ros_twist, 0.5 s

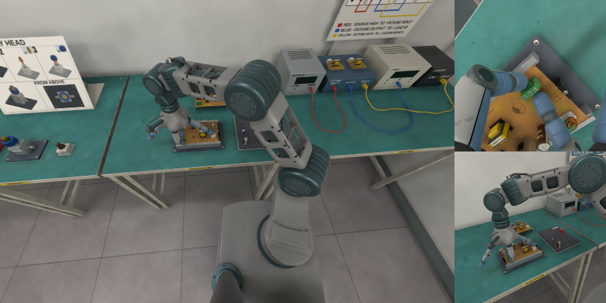R 404 382 55, -6 -3 -100, 99 16 -6, 16, tips 0 -18 157, 123 0 139, 0 17 157, -124 0 138. Camera 7 168 643, 50 4 -86, 7 -100 0

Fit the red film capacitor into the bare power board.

twist: {linear: {x: 0.000, y: 0.000, z: 0.027}, angular: {x: 0.00, y: 0.00, z: 0.00}}
gripper: {position: 0.016}
thumb: {thumb_x: 0.000, thumb_y: 0.000, thumb_z: 0.000}
index: {index_x: 0.000, index_y: 0.000, index_z: 0.000}
middle: {middle_x: 0.000, middle_y: 0.000, middle_z: 0.000}
ring: {ring_x: 0.000, ring_y: 0.000, ring_z: 0.000}
